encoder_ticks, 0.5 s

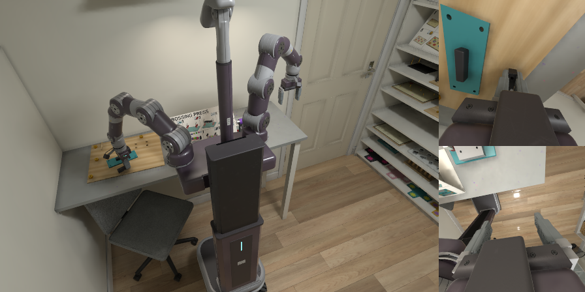R joints 59 9 4 115 0 52 -59, 231 -470 329, 0 0 -100, 0 -100 0, 94. L joints 39 50 29 75 0 26 -111, 396 463 37, 0 0 -100, -95 -32 0, 17. Torso joints 906. Base. Camera -846 282 1094, 73 -23 -65, -34 -94 -5
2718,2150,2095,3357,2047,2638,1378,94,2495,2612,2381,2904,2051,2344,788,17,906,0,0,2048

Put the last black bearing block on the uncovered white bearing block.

2719,2150,2096,3357,2048,2638,1377,94,2494,2529,2382,2963,2049,2366,822,0,906,0,0,2048
